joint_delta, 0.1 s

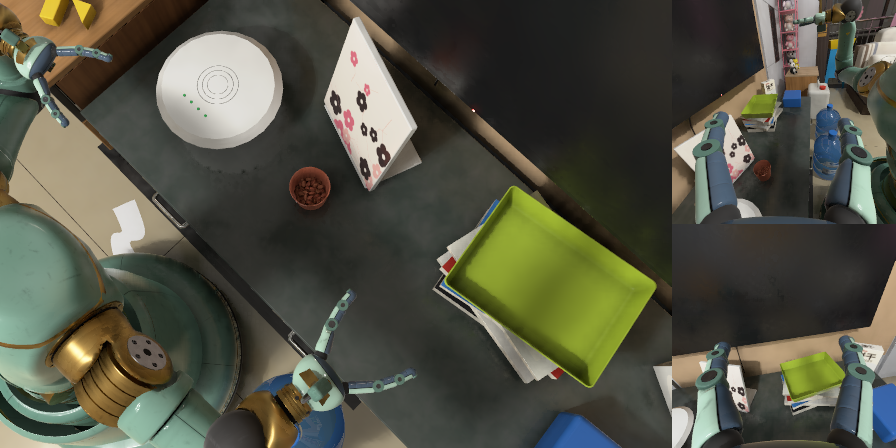R joints 45 75 51 132 -110 89 -58, 366 -357 947, 99 -13 -7, -13 -99 -2, 83, tips 0 -50 96, 0 49 97. L joints 57 37 22 138 -62 79 -100, 333 125 848, 21 -98 -7, -97 -20 -15, 83, tips 0 50 96, 0 -49 97. Torso joints 15. Camera 314 -349 1608, 15 15 -98, 71 -71 0

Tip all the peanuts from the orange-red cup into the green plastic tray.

R512501496499502505500500 L500510502503507492501500 T498
